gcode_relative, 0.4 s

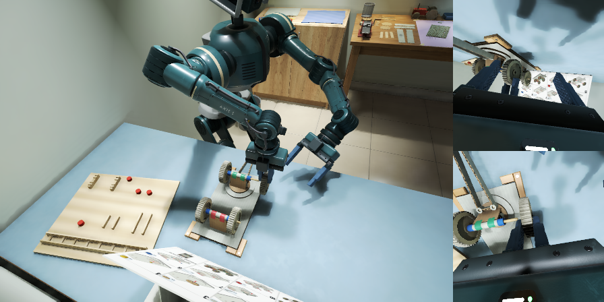R 437 -349 97, -1 0 -100, 93 36 -1, 18. L 497 -250 83, -20 -76 -62, 97 -26 0, 100. Base. Camera 744 -764 712, -54 48 -69, 71 69 -9

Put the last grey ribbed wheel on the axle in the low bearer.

T1 G91 G1 X-7.8 Y-2.4 Z-1.0 A0.2 B-0.5 C0.0 S10.3
